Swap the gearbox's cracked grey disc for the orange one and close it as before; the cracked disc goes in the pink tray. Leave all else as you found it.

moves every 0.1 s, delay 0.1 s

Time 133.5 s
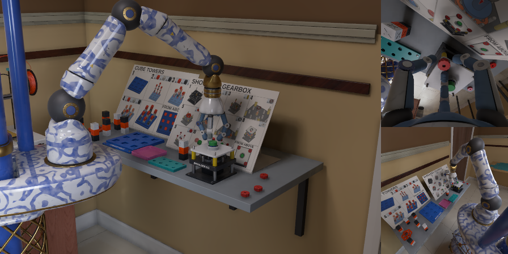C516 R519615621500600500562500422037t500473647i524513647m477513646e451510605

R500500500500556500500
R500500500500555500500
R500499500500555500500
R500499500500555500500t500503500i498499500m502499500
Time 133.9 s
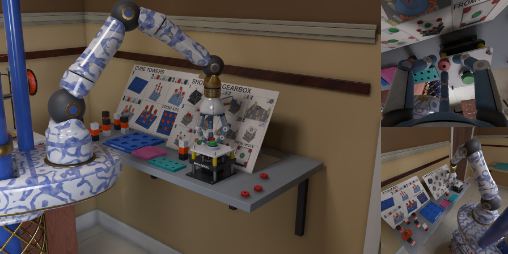C516 R519615621500600500485500401037t500473647i524513647m477513646e450511611

R500500501500556500500t500504499i497498499m503498499
R500500500500556500500t500507497i492495497m508495497
R500500500500555500500t500504500i497498500m503498500
R499500500500552500500t500503501i497499501m502499501
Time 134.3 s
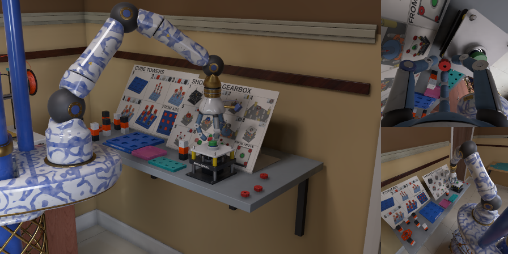C516 R519615621500600501417500444027t500479645i519511645m481511645e448513617

R500500500499533500500i499500502m497502502
R500500500499512500500t500503501i497499501
Rt500503499i498499499m502499499
Rt500507497i492495496m510494496
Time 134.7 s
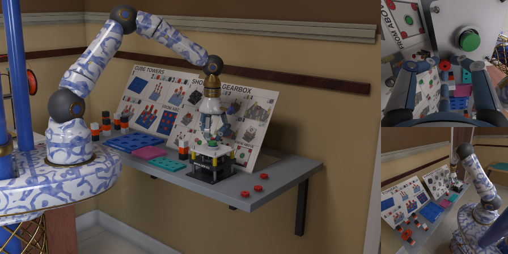C516 R519615621500600500402500481026t500481647i518510647m480512647e447514619

R500500500500496500500m510494496
R500500500500477500500i493496497m507496498
R500499500500457500500t500507497i492495496m508496497
R500499500500447500500t500508496i490494495m509495496
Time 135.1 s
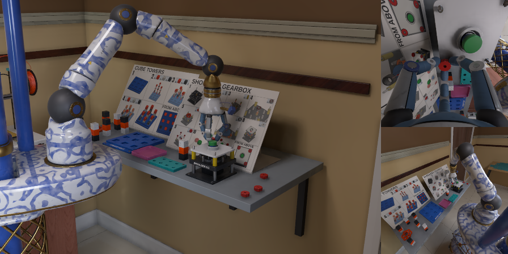C516 R519615621500600500409500459022t500482646i517510646m482510646e448513617

R500499500500445500500t500509496i489493495m511494495
R499499500500444500500t500510495i488492493m513493493
R500499499500445500500t500512495i486492493m515492493
R500499499500445500500t500512494i485491492m515492492
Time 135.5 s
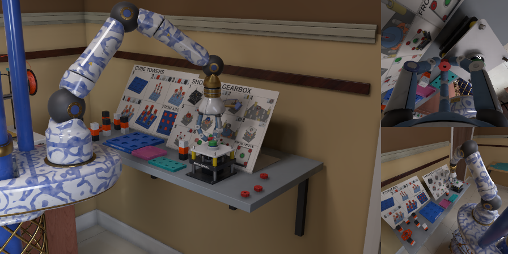C516 R519615621500600500467500406021t500482646i516509646m483510646e450511611

R500499499500445500500i486492492
R500499499500445500500
R500499499500446500500
R500499499500446500500
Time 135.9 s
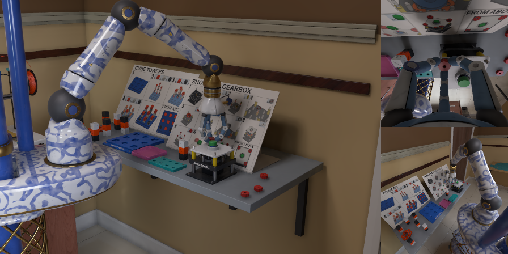C516 R519615622500600500546500411021t500482646i516509646m483509646e451510605

R500499499500445500500
R500499499500445500500
R501499499500445500500
R501499499500445500500
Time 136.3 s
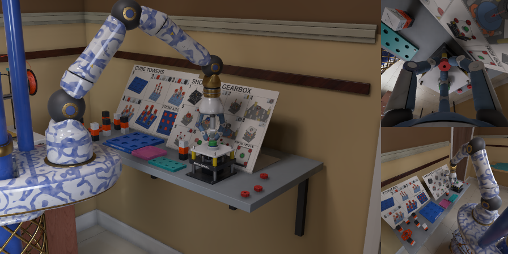C516 R519615622500600500596500473021t500482646i516509646m483509645e453509600

R501499499500445500500
R501499499500445500500
R501499499499446500500
R501499499499446500500
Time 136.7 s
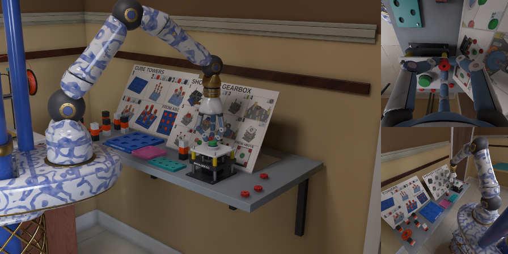C516 R519615622500600500585500552021t500482646i517508646m484509645e455509595

R501499500500445500500
R501499500500444501500
R501499499500445500500
R501500500500445500500
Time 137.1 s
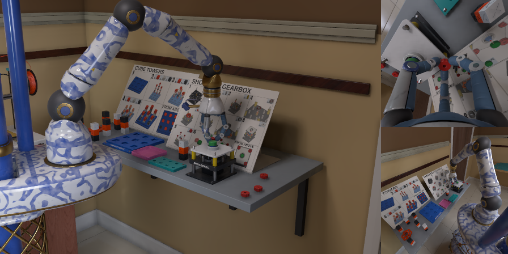C516 R519615621500600500521500598021t500482646i517508646m484509645e457510590

R501499500500445500500
R501499500500446500500
R500500500500446500500
R500500500500445500500
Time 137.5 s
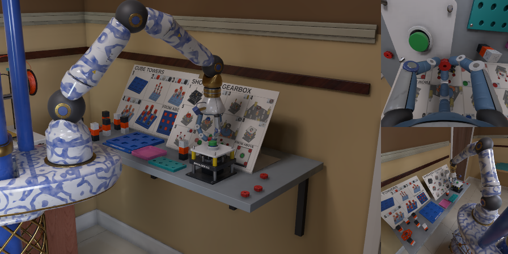C516 R519615621500600500443500582021t500482646i517509646m484510645e459511585

R500499500500445500500
R500499500500445500500
R500500500500445500500
R500500500500445500500
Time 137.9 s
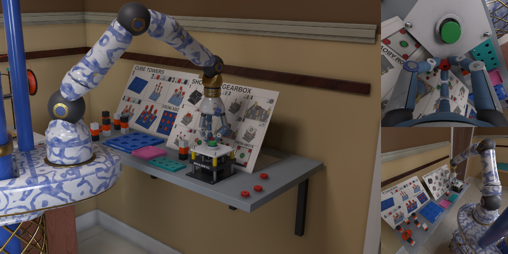C516 R519615622500600500401500514021t500482646i517509646m484510645e461513579

R500500500500448500500t500509496i489494495m511494495
R500500500500463500500t500503499i496498499m504498499
R500500500500483500500t500499500i501500500m500501500
R500500500500513500500t500499500i501500500m499501500
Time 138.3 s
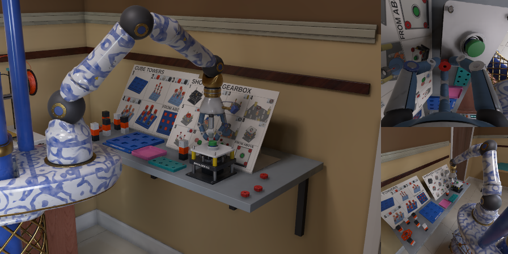C516 R519615622500600500412500453022t500482646i517509646m483510646e463514576

R500500499500539500500t500498500i502501500
R499500500500551500500t500498500i502501500m498501500
R500499500500554499500t500494500i504503500m496502500
R500499500500553499500t500494500i504503500m494502500
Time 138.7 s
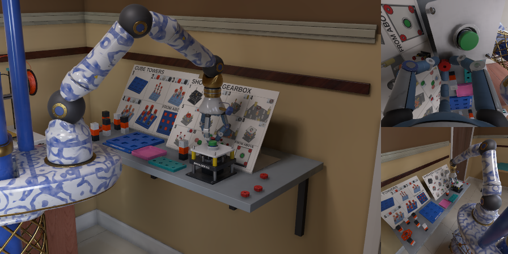C516 R519615622500600500400500507027t500479646i519510646m481512646e461512581

R500499500500553500500m496502500
R500500500500553500500
R500500501500553500500i501501500
R500500501501553500500
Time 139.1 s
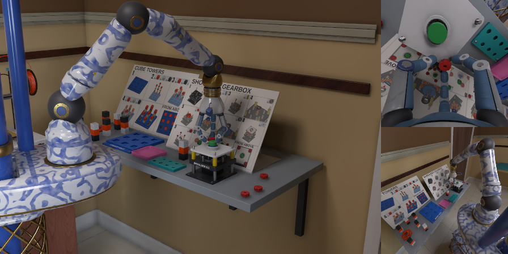C516 R519615621500600500435500576036t500474646i522513646m477514646e458511586

R500499500501552500500
R500499499500552500500
R500500500500553500500
R500500501500553500500
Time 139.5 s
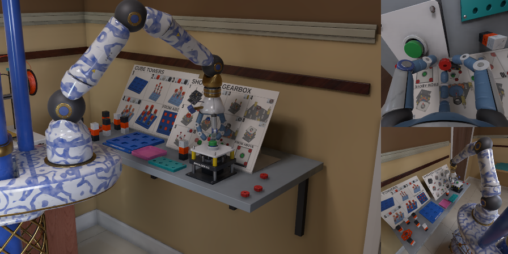C516 R519615621500600500507500600037t500474646i523513646m477514646e456510591

R500500500500553500500
R500499500500552500500
R500499500500552500500
R500500500500553500500
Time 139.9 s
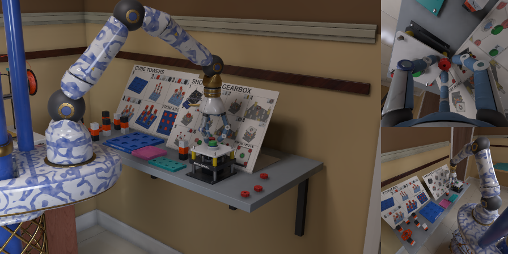C516 R519615621500600500576500565037t500474646i523513646m477514646e455509596

R500500500500553500500
R500500499500553500500
R499500500500553500500
R500500500500553499500
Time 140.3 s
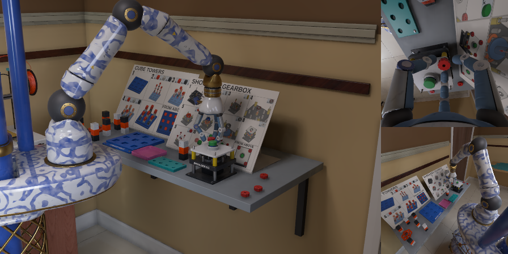C516 R519615621500600500600500492037t500474646i523513646m477514646e453509601

R500499500500553499500
R500499500500552500500
R500500500501552500500
R500500500501553500500
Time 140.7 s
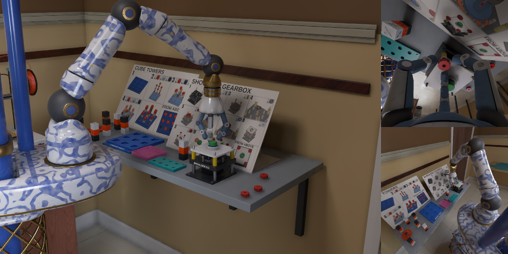C516 R519615621500600500565500424037t500474646i523513646m477514646e451510605

R499500500500553500500
R499500500500553500500
R500500500500553500500
R500500500500552500500
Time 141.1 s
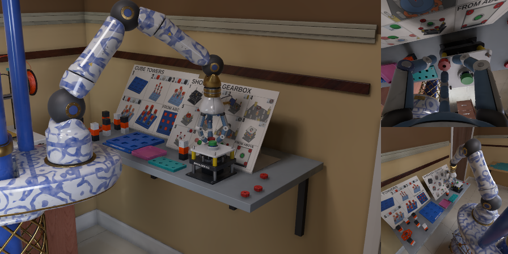C516 R519615621500600500492500400037t500474646i523513646m477514646e450511611

R500500501500553500500t500502500i499499500m501499500
R500500500500553500500t500501500i498499500m502499500
R500500500500553500500t500505499i494496498m506496498
R500500500500553500500t500504500i497498500m503498500
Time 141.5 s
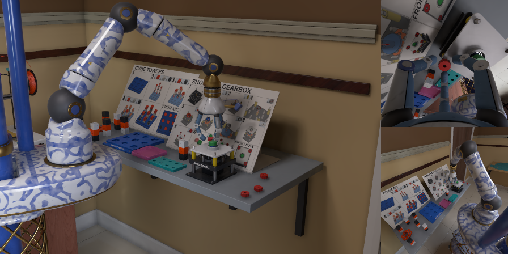C516 R519615621500600500424500436034t500475646i522512646m478513646e448513616

R499500500500549500500i497498501m503498501
R500500500500530500500t500503501i498499502
R500500500500511500500t500504501i497499501m503498501
Rt500504500i496498500m504498500
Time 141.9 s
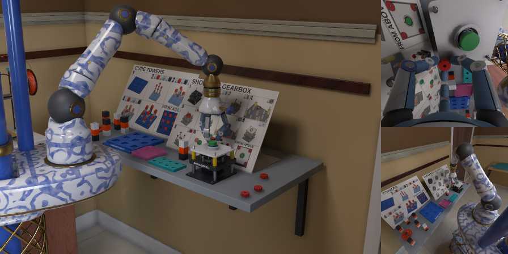C516 R519615621500600500401500487026t500479647i518510647m481511647e447514620

Rt500504498i494497497m506497497
R500500500500496500500t500508496i488493494m512493494
R500500500500478500500t500512493i483490490m517490490
R500499500500459500500t500512494m516491491
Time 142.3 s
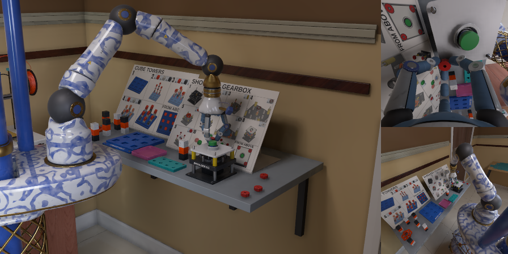C516 R519615621500600500402500481021t500482646i516509646m483509646e447514619

R500499500500449500500
R500498500500447500500t500511495i486490492m516493492
R500498500500447500500
R500498500500447500500
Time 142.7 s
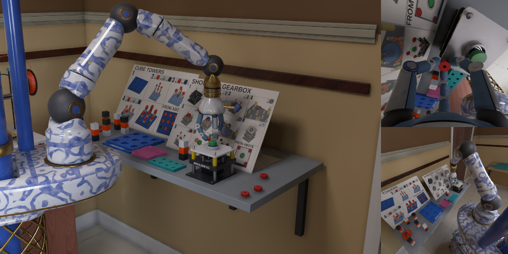C516 R519615621500600500441500419020t500482646i515509646m483509646e449512613

R500498500500448500500
R500498500500447500500
R500498499500447500500
R500498499500448500500
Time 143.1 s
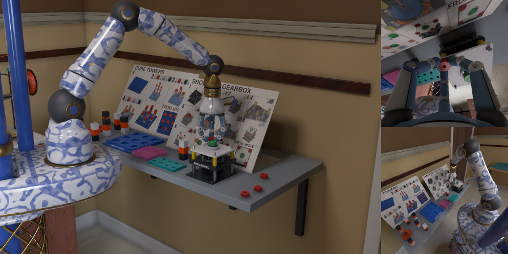C516 R519615621500600500515500401020t500482646i515509646m483509646e451510608

R500498499500447500500
R500498499500447500500
R500498499500447500500
R500498499500448500500
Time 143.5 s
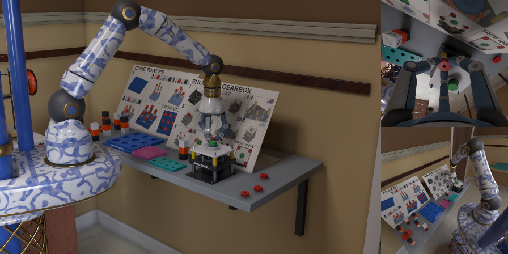C516 R519615621500600500581500441020t500482646i516509646m483509646e452509603

R500498499500447500500
R500498499500447500500
R501498499500447500500
R501498499500448500500
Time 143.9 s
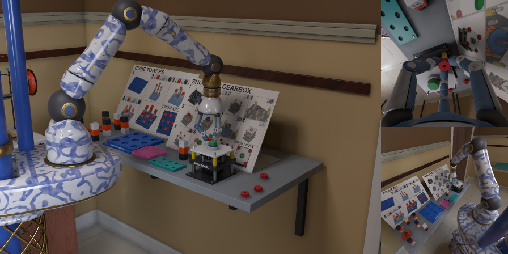C516 R519615622500600500599500516020t500482646i516509646m484509646e453509598

R500498499500448500500
R500498500500447500500
R501498500499447501500
R501498499499447500500
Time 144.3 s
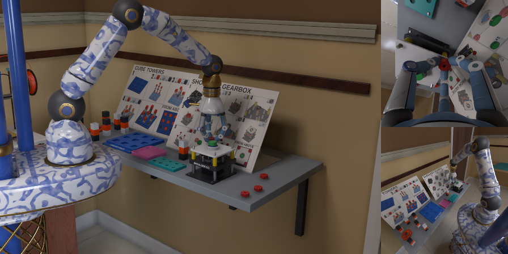C516 R519615622500600500559500581020t500481646i516508646m484509646e455509593

R500498499500447500500
R500498499500447500500
R501499500500447500500
R501498500500447500500i485489491m514492492
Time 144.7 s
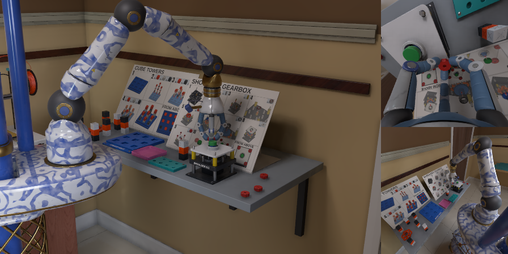C516 R519615622500600500484500599020t500482646i516509646m484509646e457510588

R501498500500447500500
R500499500500447500500
R500498500500447500500
R500498500500447500500
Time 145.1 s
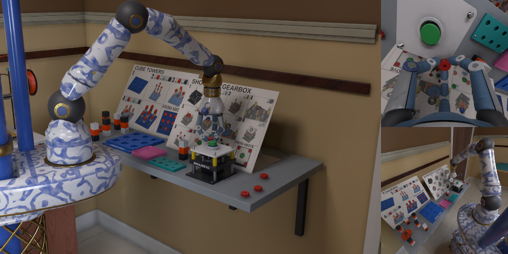C516 R519615622500600500419500558020t500482646i516508646m484509646e459511583

R500499500500447500500
R500500499500448500500
R500500500500447500500
R500499500500451500500e507507485
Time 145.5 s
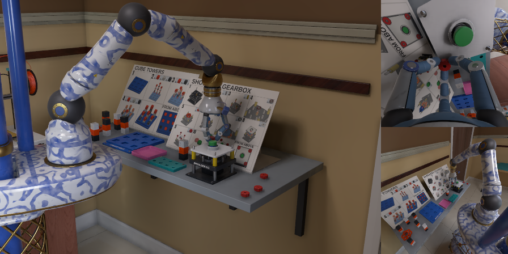C516 R519614622500600500401500484020t500482646i516508646m484509646e462513578

R500498500500469500500e506506486
R500495499500489500500
R500492500
R500491500
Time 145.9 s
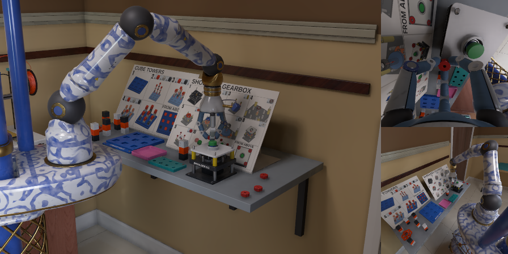C516 R519613622500600500414500448020t500482646i516508646m484509646e463514574

R500493500
R500495500
hold
Ri484491491
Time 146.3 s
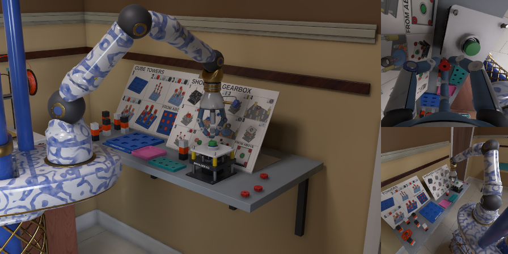C516 R519610622500600500414500449020t500482646i516508646m484509646e462513574

hold
hold
R500492499500514500500
R502483497500529500500
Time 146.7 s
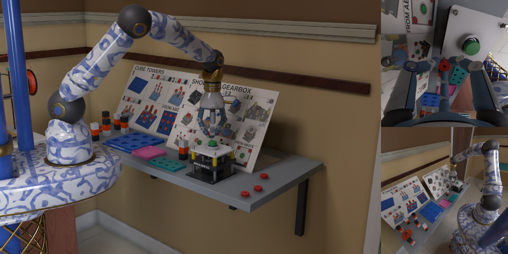C516 R519610622500600500413500451020t500482646i516508646m484509646e461513575

R506477493500542500500
R511476487500551500500
R516481482500555500500
R519487479500555500500
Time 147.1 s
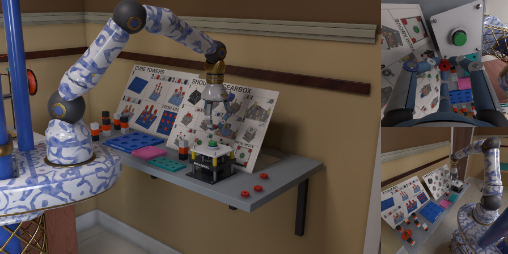C516 R523600618500600500401500515020t500482646i516508646m484509646e457509577

R521495477500554500500m513491493
R522501476500555500500
R521506476500555500500
R521510476500555500500
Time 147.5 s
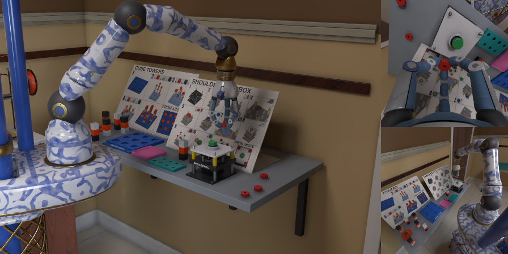C516 R532599608500600500443499582020t500482646i516509646m483508646e460512579

R520513477499555500500
R519515478499555499500
R518517480500555499500i486490492m515493493
R517520481500555499500
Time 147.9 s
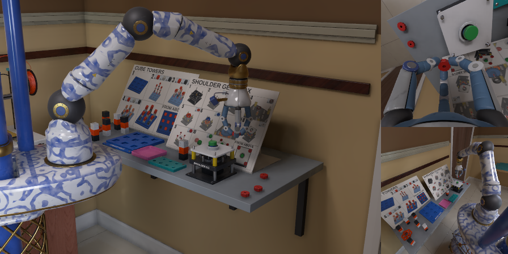C516 R541605598500600500522500598020t500482646i515509646m483508646e466517581

R516523482500555499500
R515524484500556499500
R513526486500556499500
R511528488500555500500
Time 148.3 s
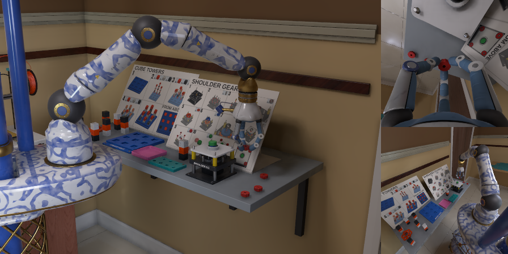C516 R547615591500600500587500550020t500482646i516508646m483509646e473524583

R509529489500555500500
R507530492500554499500
R505531494500553499500
R503529497500549499500
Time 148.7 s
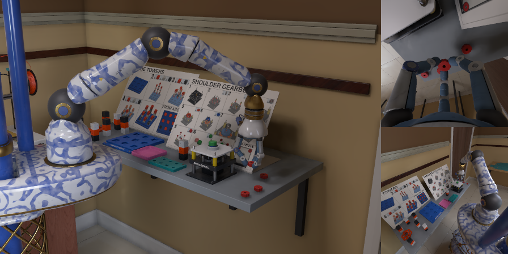C516 R551628587499600500596501471020t500482646i516508646m483509646e478532587

R502523498500534499500
R500516500500518499500
R500510500500507500500
R500506500t500509496i489492494m511494494
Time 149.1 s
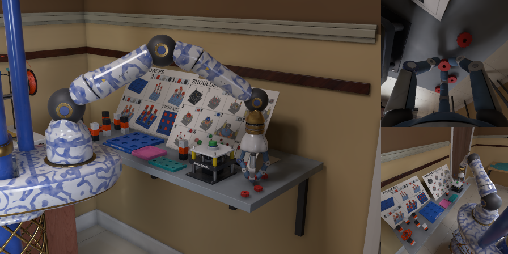C516 R552637586500600500575500434020t500482646i516508646m483509646e480536589

R500504500t500503499i496497499m504498499
Rt500499500i501500500m499500500
Rt500499500i501501500m499501500
Rt500498499i501501499m498501499
